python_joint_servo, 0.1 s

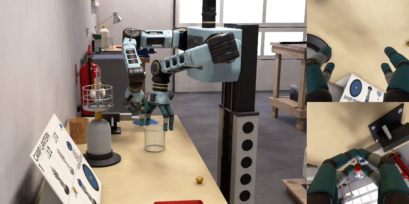R joints 94 13 -116 101 -87 99 -52, 369 -124 146, -9 -56 -82, 77 -57 30, 0, tips 18 -6 131, 19 7 130, -19 14 131, -19 -15 131. L joints 111 68 -127 136 -107 75 -163, 364 250 166, 13 10 -99, -60 80 0, 99, tips 19 58 131, 19 -57 131, -19 -57 132, -19 57 131. Torso joints 725. Base. Camera 783 1776 614, -25 -94 -22, -97 26 0
right.servo_j([1.646, 0.225, -2.033, 1.757, -1.521, 1.721, -0.912])
right.gripper.move(0.000)
right.move_thumb(0.018, -0.006, 0.131)
right.move_index(0.019, 0.007, 0.130)
right.move_middle(-0.019, 0.014, 0.131)
right.move_ring(-0.019, -0.015, 0.131)
left.servo_j([1.936, 1.180, -2.221, 2.376, -1.875, 1.305, -2.842])
left.gripper.move(0.099)
left.move_thumb(0.019, 0.058, 0.131)
left.move_index(0.019, -0.057, 0.131)
left.move_middle(-0.019, -0.057, 0.132)
left.move_ring(-0.019, 0.057, 0.131)
torso.move(0.725)
base.move(0.000, 0.000, 0.000)

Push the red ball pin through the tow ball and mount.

right.servo_j([1.610, 0.239, -2.045, 1.808, -1.562, 1.665, -1.076])
right.move_thumb(0.018, -0.004, 0.130)
right.move_index(0.019, 0.003, 0.129)
right.move_middle(-0.019, 0.008, 0.129)
right.move_ring(-0.019, -0.009, 0.129)
left.move_thumb(0.019, 0.057, 0.131)
left.move_ring(-0.019, 0.058, 0.131)
